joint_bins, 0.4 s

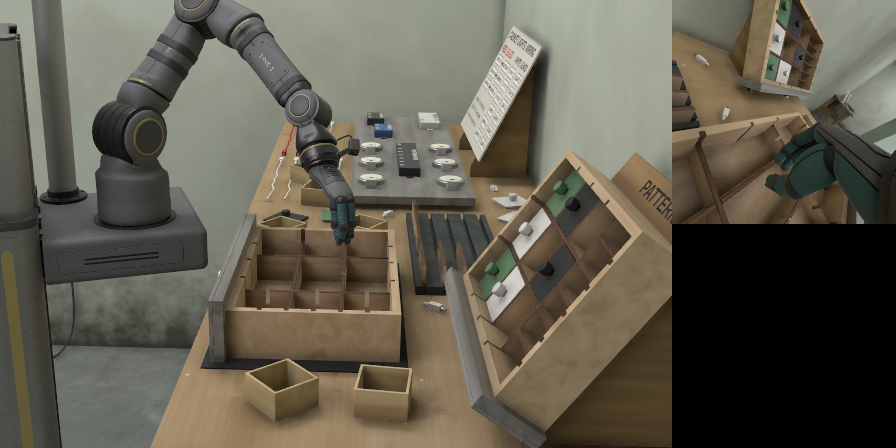R joints -32 36 -77 122 7 22 49, 357 -305 111, 2 -6 -100, 3 -100 6, 16, tips 13 25 105, 17 54 105, 4 54 105. Torso joints 530. Base. Camera -85 -1601 593, 30 90 -32, 95 -31 1

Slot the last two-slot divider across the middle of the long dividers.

110 118 139 125 121 122 115 51 128 128 128 128 128 128 128 128 128 128 128 128 128
